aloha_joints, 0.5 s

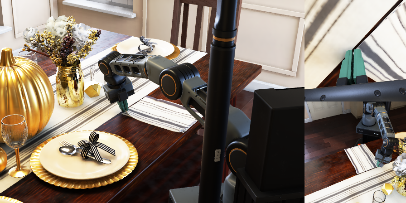R joints -28 62 43 -16 77 21, 638 244 784, 12 -25 -96, 16 -95 26, 2. Torso joints 335. Camera -1000 560 1620, 87 -23 -44, -24 -97 3
[-0.481, 1.081, 0.744, -0.282, 1.337, 0.374, 0.02, 0.335]

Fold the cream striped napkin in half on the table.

[-0.481, 1.079, 0.747, -0.282, 1.336, 0.375, 0.19, 0.335]
